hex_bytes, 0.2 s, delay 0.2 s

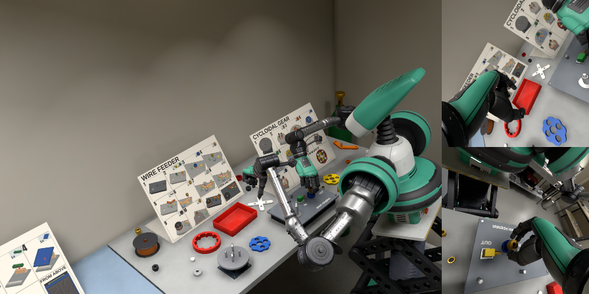R 244 1079 1556, 0 100 0, 31 0 -95, 27, tips 15 26 124, 24 68 126, 6 68 125, -10 40 66, -22 40 59. L 19 963 1412, -16 98 6, 25 10 -96, 33, tips 15 -14 124, 15 -79 126, 7 -44 74, -10 -41 66, -21 -39 59. Base. Camera 1169, -6 48 88, 99 12 0

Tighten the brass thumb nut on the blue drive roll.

8008078048087FC6BBF4F80E8347E87F67DB7EA8007F67E7800800800800800800800800800800800800A73800800800800800800800800800800800800800800800800800800
